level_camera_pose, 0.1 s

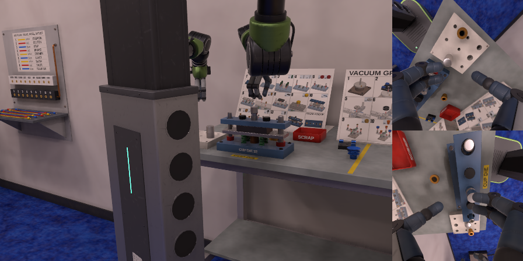R 226 195 1310, 0 100 1, -57 1 -82, 47, tips 0 -33 129, 12 32 130, -12 32 130. L 10 212 1435, 0 100 0, 2 0 100, 46, tips 0 32 129, 12 -31 130, -12 -31 130. Base. Camera 387, -1 23 97, 100 5 0
R557549577500600501443501418047t500500500i500500500m500500500 L503553609500600500502500600046t500500500i500500500m500500500 B500500500

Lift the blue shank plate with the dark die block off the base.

R551554572500600500445500417047i500499500 L503553609501600500502500600046
